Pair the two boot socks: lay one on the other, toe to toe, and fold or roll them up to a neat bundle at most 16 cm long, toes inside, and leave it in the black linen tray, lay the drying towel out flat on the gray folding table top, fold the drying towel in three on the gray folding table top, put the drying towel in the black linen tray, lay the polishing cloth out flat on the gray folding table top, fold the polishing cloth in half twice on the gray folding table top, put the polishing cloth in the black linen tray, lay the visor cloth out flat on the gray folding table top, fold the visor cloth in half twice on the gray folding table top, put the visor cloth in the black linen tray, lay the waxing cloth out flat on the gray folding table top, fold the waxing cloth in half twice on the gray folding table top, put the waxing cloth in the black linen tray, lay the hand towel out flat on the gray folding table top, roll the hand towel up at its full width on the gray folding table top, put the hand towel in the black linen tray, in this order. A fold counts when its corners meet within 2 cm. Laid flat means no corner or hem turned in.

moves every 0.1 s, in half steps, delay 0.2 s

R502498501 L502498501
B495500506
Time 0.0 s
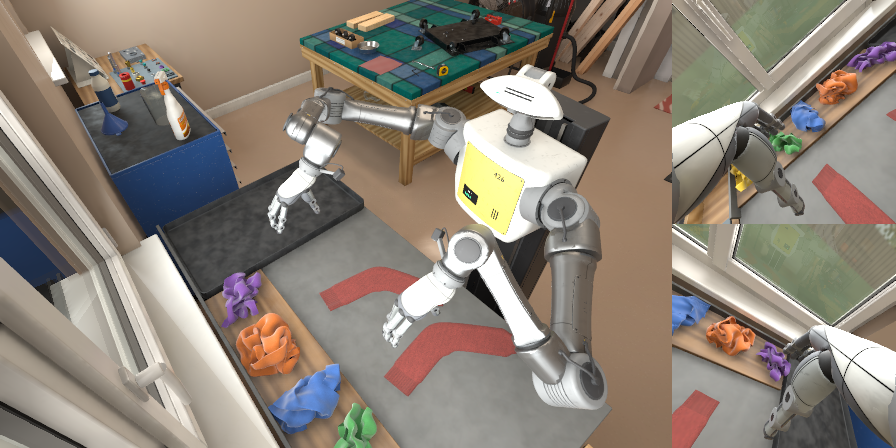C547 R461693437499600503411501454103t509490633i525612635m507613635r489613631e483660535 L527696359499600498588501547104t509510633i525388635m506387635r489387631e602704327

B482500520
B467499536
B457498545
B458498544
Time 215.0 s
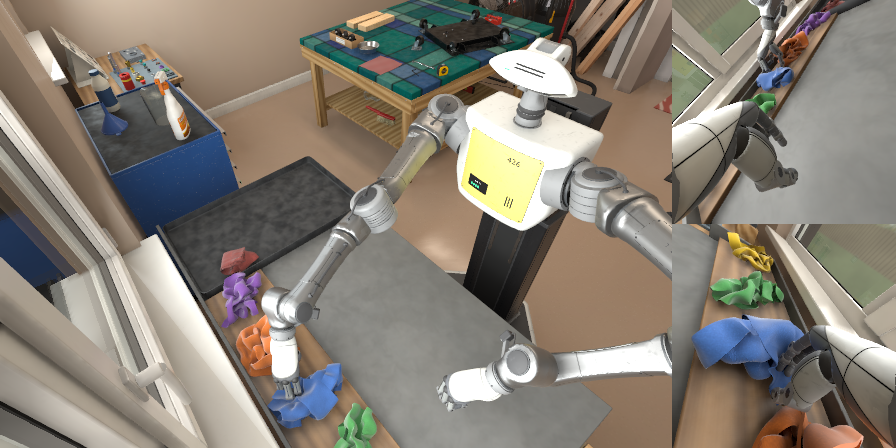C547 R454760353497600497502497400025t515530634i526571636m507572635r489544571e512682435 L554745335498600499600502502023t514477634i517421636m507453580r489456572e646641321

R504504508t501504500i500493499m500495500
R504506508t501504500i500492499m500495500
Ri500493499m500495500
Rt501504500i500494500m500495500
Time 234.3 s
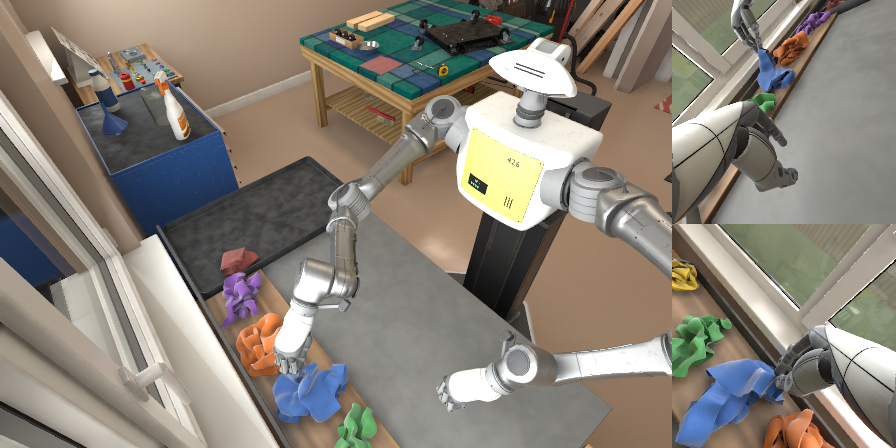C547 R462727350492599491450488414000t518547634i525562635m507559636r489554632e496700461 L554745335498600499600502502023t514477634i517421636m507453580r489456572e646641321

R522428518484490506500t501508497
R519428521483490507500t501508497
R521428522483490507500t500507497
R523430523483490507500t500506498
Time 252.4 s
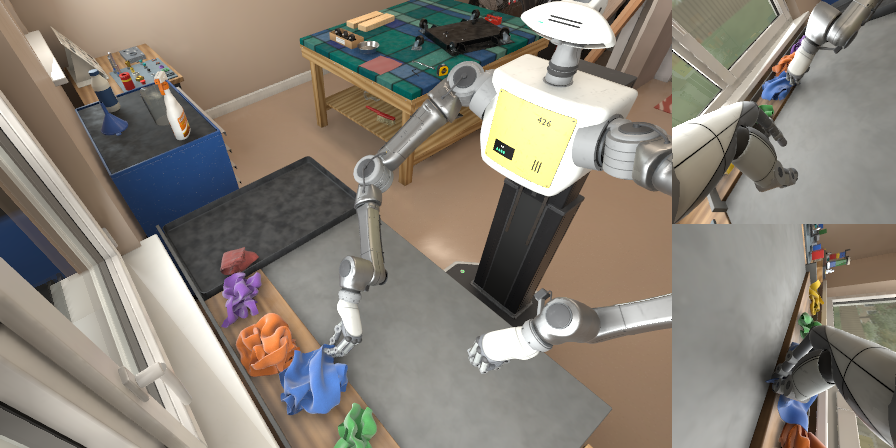C547 R479761375435569469543500410000t517540635i525552635m508554637r489552632e516701495 L572725348498600499600502502023t514477634i517421636m507453580r489456572e664621334

R507458507503506495500t503526490
R505458506503506495500t503526490
R505458506502506494500t503526490
R505458506502506494500t503526490e482472497
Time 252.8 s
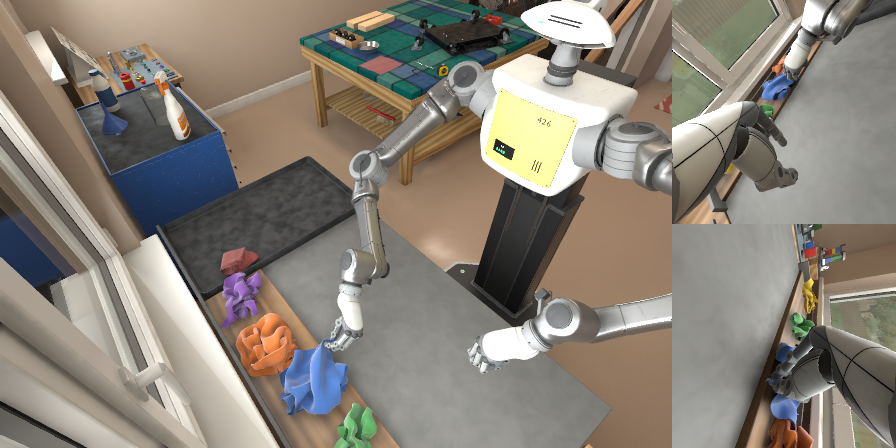C547 R480753376436572473540500408000t517540635i525552635m508554637r489552632e513698497 L572725348498600499600502502023t514477634i517421636m507453580r489456572e664621334

R504468505t503526490
R505478503502504497500t503526490
R502488504t503526490
Rt503526490
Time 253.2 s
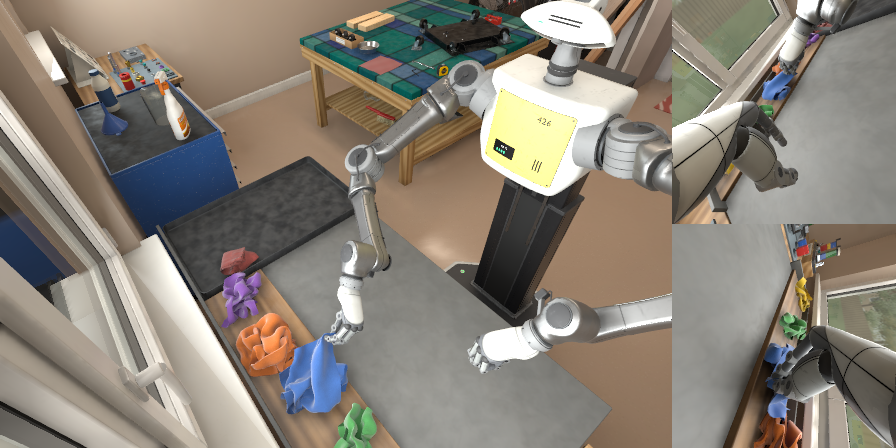C547 R481746377438574476536500407000t517540635i525552635m508554637r489552632e510693497 L572725348498600499600502502023t514477634i517421636m507453580r489456572e664621334

R500498503t503526490
Rt503526490
Rt503526490
R500490503t503526490
R502480501t503526490
R503464502500504500500t503526490
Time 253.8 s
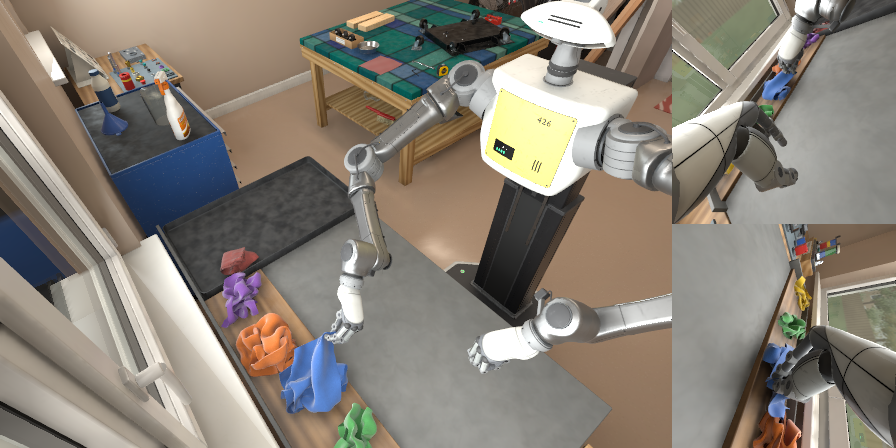C547 R481745377438575477535501407000t517540635i525552635m508554637r489552632e509692497 L572725348498600499600502502023t514477634i517421636m507453580r489456572e664621334

R504448501500506500500t503526490
R506438499t503526490
R508438499500504500500t503526490
R507442500500506500500t503526490
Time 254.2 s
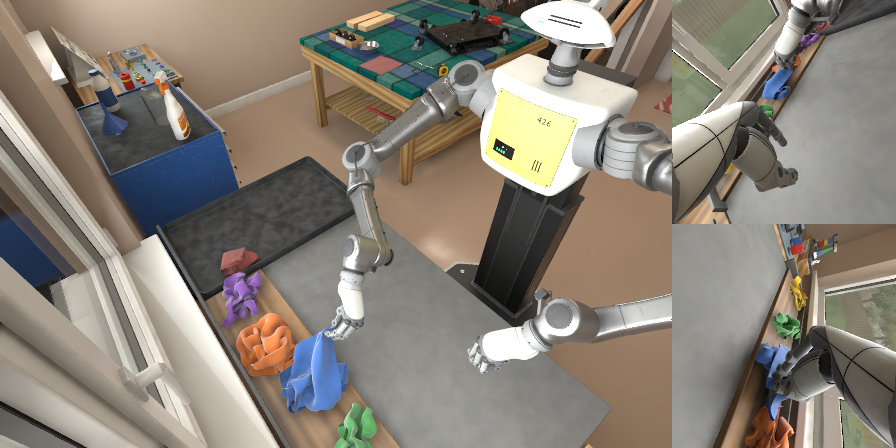C547 R481739377438575478533501406000t517540635i525552635m508554637r489552632e508690497 L572725348498600499600502502023t514477634i517421636m507453580r489456572e664621334

R506444502500506500500t503526490
R507444505500506500500t503526490
R510444507500506500500t503526490
R510444507497506500500t503526490
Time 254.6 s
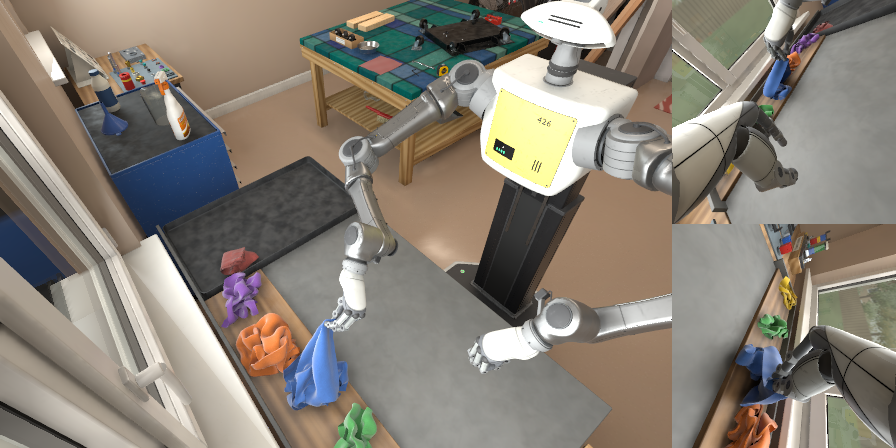C547 R483727377437575480530500405000t517540635i525552635m508554637r489552632e505684497 L572725348498600499600502502023t514477634i517421636m507453580r489456572e664621334

R510444510496506502500t503526490
R511444512495504504500t503526490e489478502
R514444512495504504500t503526490
R515446513495504504500t503526490
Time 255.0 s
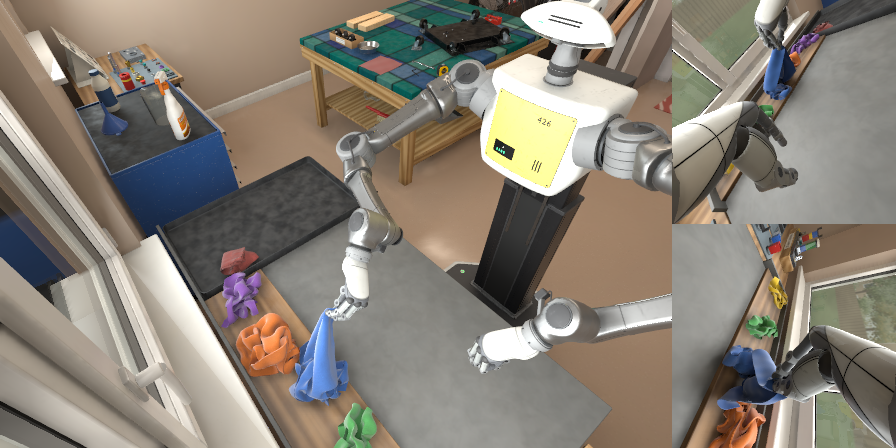C547 R485715378436574482526499404000t517540635i525552635m508554637r489552632e503681497 L572725348498600499600502502023t514477634i517421636m507453580r489456572e664621334

R517446514496506502500t503526490
R518446515496506502500t503526490
R520446517495504504500t503526490
R522446518495504504500t503526490
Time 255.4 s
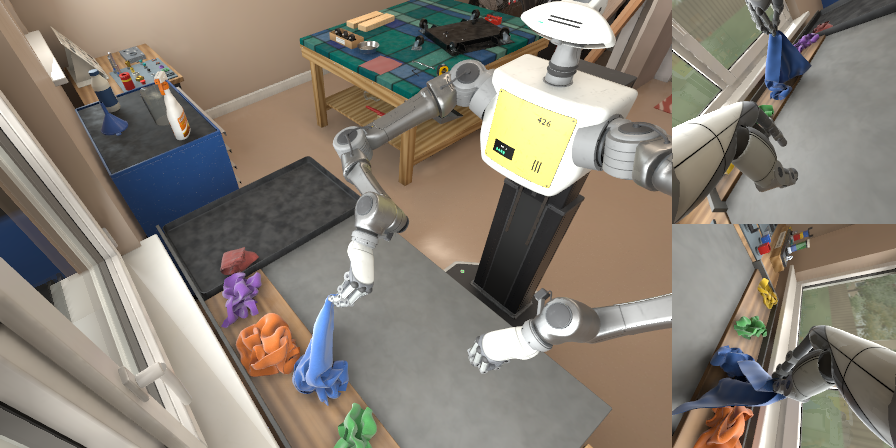C547 R487704380433572481523496403000t517540635i525552635m508554637r489552632e501677499 L572725348498600499600502502023t514477634i517421636m507453580r489456572e664621334

R523446519495504504500t503526490
R522452518495504504500t503526490
R516464516496504502500t503526490
R509478511t503526490
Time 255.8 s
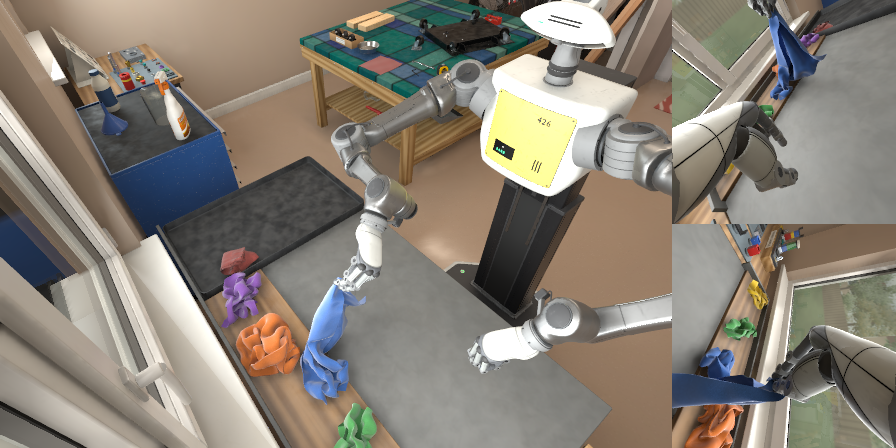C547 R492693383431570480521493402000t517540635i525552635m508554637r489552632e500674500 L572725348498600499600502502023t514477634i517421636m507453580r489456572e664621334

Rt503526490
Rt503526490
Rt503526490
Rt503526490
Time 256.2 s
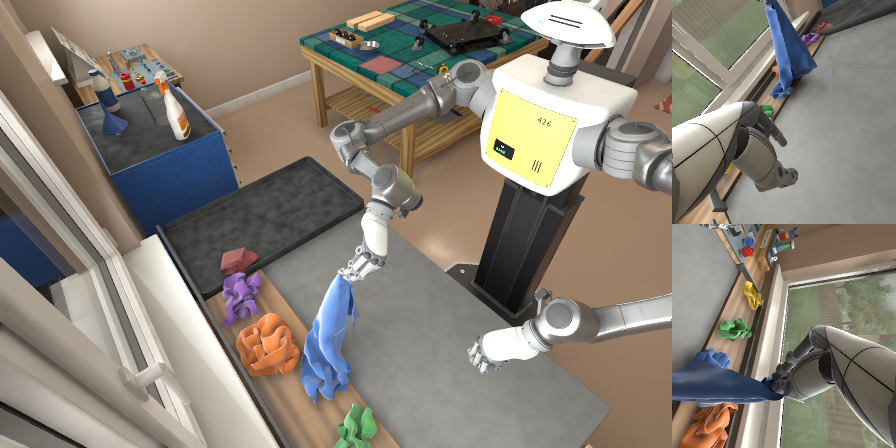C547 R494687385430569480519491402000t517540635i525552635m508554637r489552632e499673500 L572725348498600499600502502023t514477634i517421636m507453580r489456572e664621334

Rt503526490
Rt503526490
Rt503526490
Rt503526490
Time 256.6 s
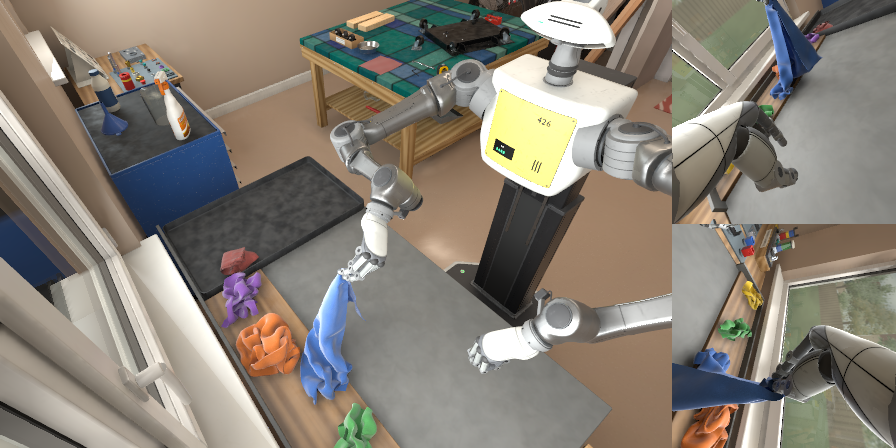C547 R494688385430569480519491402000t517540635i525552635m508554637r489552632e499673500 L572725348498600499600502502023t514477634i517421636m507453580r489456572e664621334

Rt503526490
Rt503526490
Rt503526490
Rt503526490
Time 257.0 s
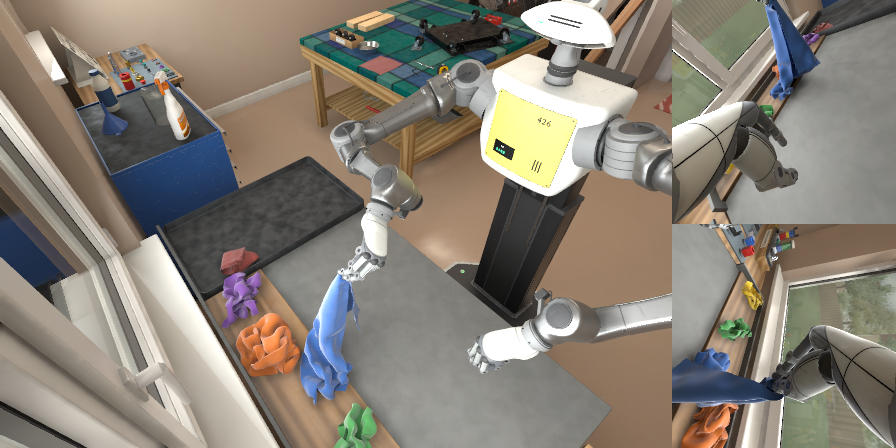C547 R494688385430569480519491402000t517540635i525552635m508554637r489552632e499673500 L572725348498600499600502502023t514477634i517421636m507453580r489456572e664621334

Rt503526490
Rt503526490
Rt503526490
Rt503526490
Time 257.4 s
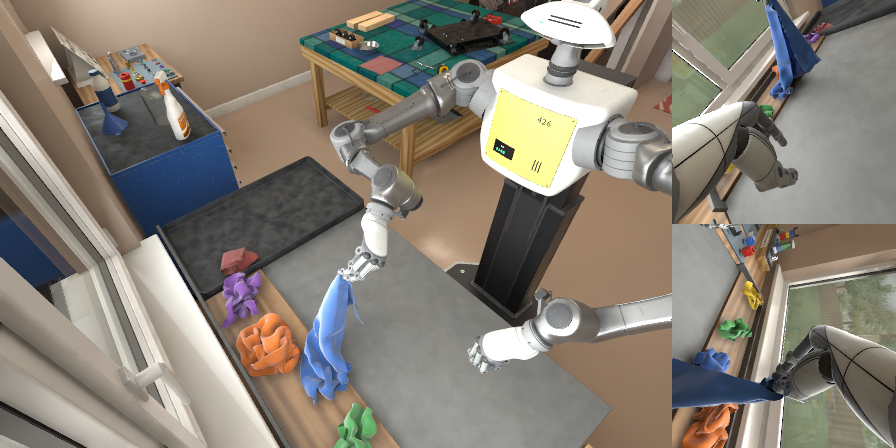C547 R494688385430569480519491402000t517540635i525552635m508554637r489552632e499673500 L572725348498600499600502502023t514477634i517421636m507453580r489456572e664621334

Rt503526490
Rt503526490
Rt503526490
Rt503526490
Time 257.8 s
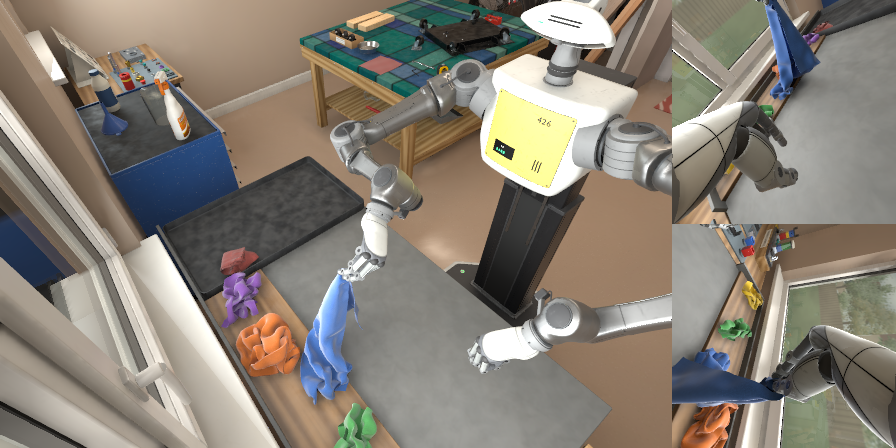C547 R494688385430569480519491402000t517540635i525552635m508554637r489552632e499673500 L572725348498600499600502502023t514477634i517421636m507453580r489456572e664621334

Rt503526490
Rt503526490
Rt503526490
Rt503526490
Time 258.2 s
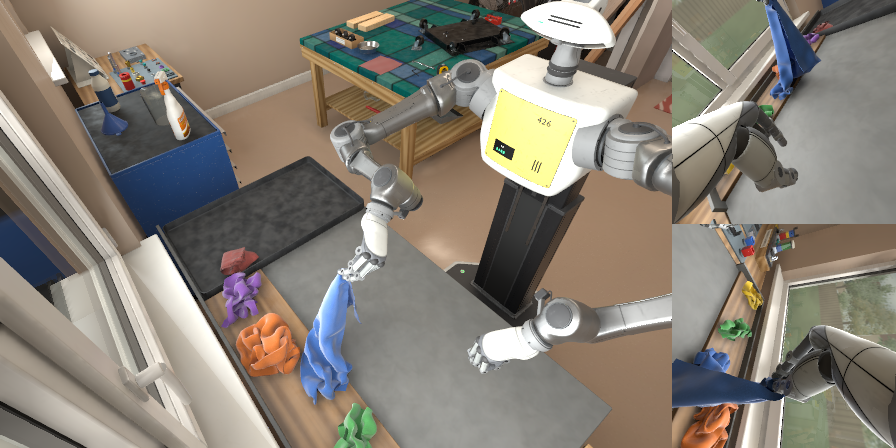C547 R494688385430569480519491402000t517540635i525552635m508554637r489552632e499673500 L572725348498600499600502502023t514477634i517421636m507453580r489456572e664621334

Rt503526490
Rt503526490
Rt503526490
Rt503526490
Rt503526490
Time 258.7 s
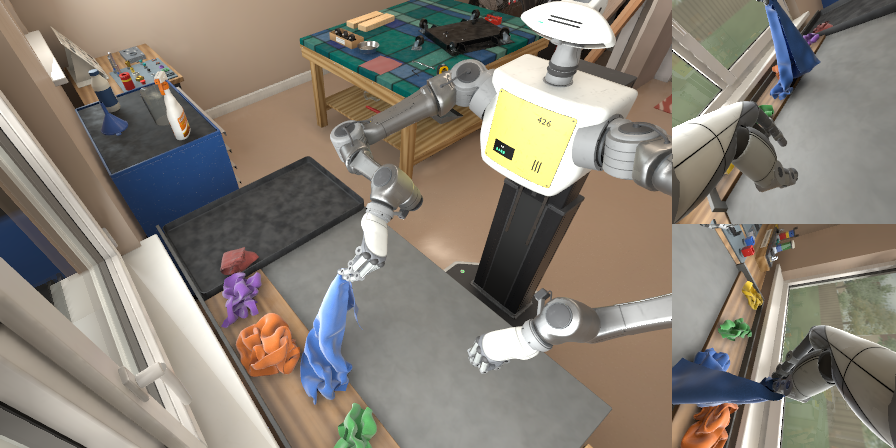C547 R494688385430569480519491402000t517540635i525552635m508554637r489552632e499673500 L572725348498600499600502502023t514477634i517421636m507453580r489456572e664621334

Rt503526490
Rt503526490
Rt503526490
Rt503526490
R502496504t503526490
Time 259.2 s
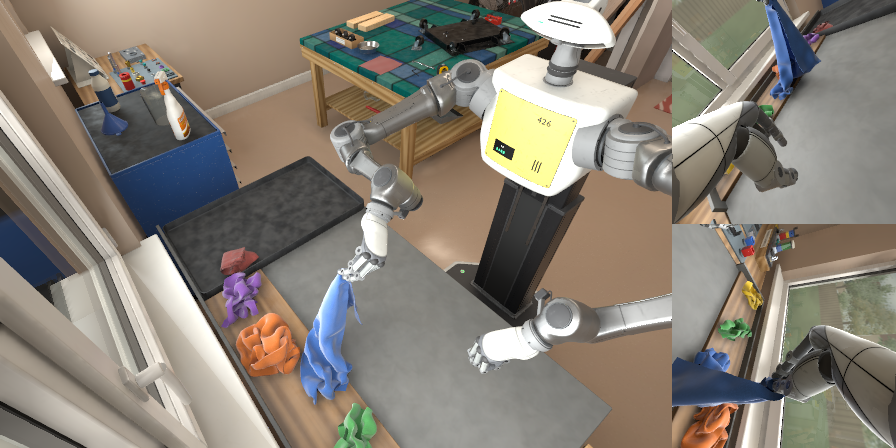C547 R494688385430569480519491402000t517540635i525552635m508554637r489552632e499673500 L572725348498600499600502502023t514477634i517421636m507453580r489456572e664621334

R504486505497500500500t503526490
R505474506496500499500t503526490
R509460509493502500500t503526490
R512450511490500498500t503526490
R514446515490500498500t503526490
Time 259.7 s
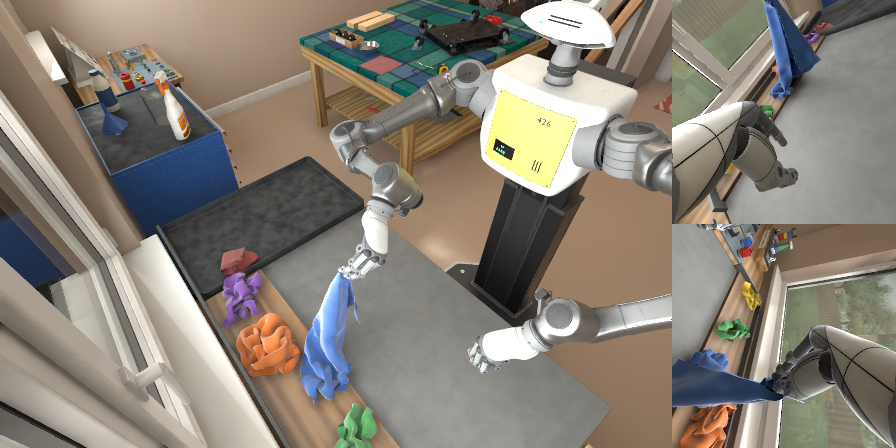C547 R494685385430569479519490402000t517540635i525552635m508554637r489552632e499672501 L572725348498600499600502502023t514477634i517421636m507453580r489456572e664621334

R514448515488500499500t503526490
R514446515488500499500t503526490e494482505
R514448515490500498500t503526490
R514446515490500498500t503526490
